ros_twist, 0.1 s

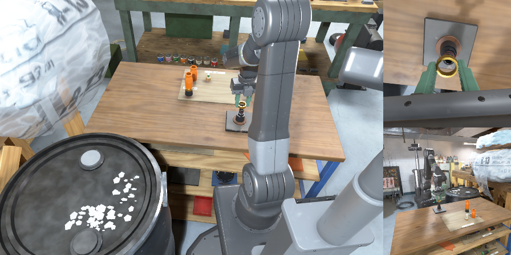R 476 -35 969, 0 0 -100, 0 -100 0, 34. Base. Camera -325 259 1725, 67 -7 -74, -10 -99 0

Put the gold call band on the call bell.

twist: {linear: {x: -0.002, y: -0.012, z: -0.055}, angular: {x: 0.00, y: 0.00, z: 0.00}}
gripper: {position: 0.000}
cmd_vel: {linear: {x: 0.000, y: 0.000}, angular: {z: 0.00}}
